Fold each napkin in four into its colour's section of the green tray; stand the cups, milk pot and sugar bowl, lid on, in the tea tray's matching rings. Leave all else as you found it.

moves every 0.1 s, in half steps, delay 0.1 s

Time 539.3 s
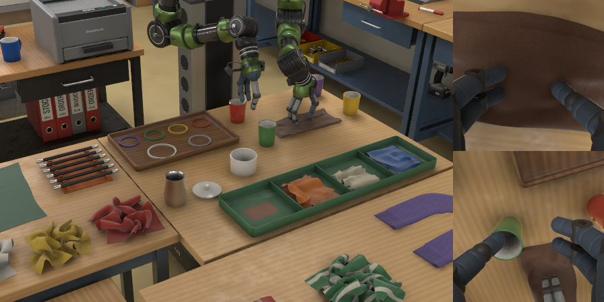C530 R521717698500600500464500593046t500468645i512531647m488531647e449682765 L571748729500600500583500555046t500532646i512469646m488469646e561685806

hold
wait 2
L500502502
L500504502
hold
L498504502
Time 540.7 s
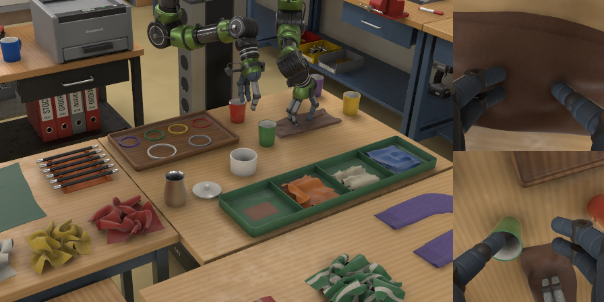C530 R521717698500600500464499593046t500468645i512531647m488531647e449683765 L570749730500600500583500555046t500532646i512469646m488469646e561685806

L500504502500518500500
L500502502500524500500
L502502502500532500500
L502502502500538500500
L502504502500540500500m500499501
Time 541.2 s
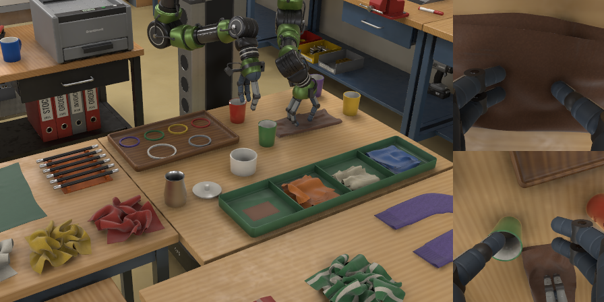C530 R521717698500600500464499593046t500468645i512531647m488531647e449683765 L571749730500600500590500543045t500532646i512469646m488470646e561685807

L502504502500542500500i500500501
L502502502500542500500
L502502504500544500500
L502504504500544500500t500500499
L502504504500542500500
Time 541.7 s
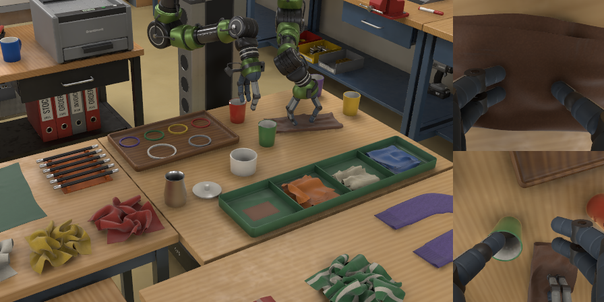C530 R521717698500600500464499593046t500468645i512531647m488531647e449683765 L571749729500600500598500519046t500532646i512469647m488470647e561685811

L502504504500542498500
L502504504500542498500m500498500
L502504504500544498500t500500501
L502504504500544498500
L502502504498542498500
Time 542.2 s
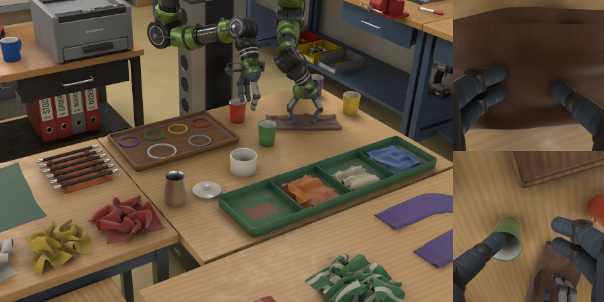C530 R521717698500600500464499593046t500468645i512531647m488531647e449683765 L571749729500600500600500490046t500532645i512469647m488469647e562685816

L502504504500542498500
L502504504500542500500
L502504504500544500500
L502504504498544500500i500500499
L502504502498544498500t500501500
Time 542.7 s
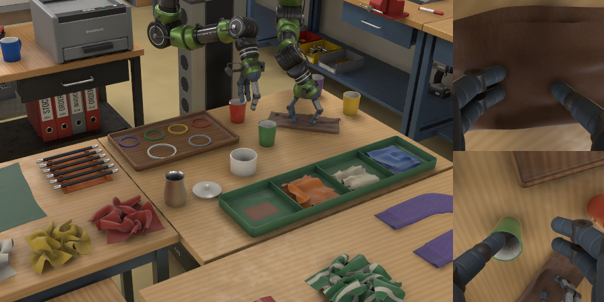C530 R521717698500600500464499593046t500468645i512531647m488531647e449683765 L572749730500600501593500463046t500532646i512469647m488469647e562685821

L502504502498542500500
L500502502500542500500
L500504502500542500500m500499501
L500504502500542500500i500500501
L500504502498542500500
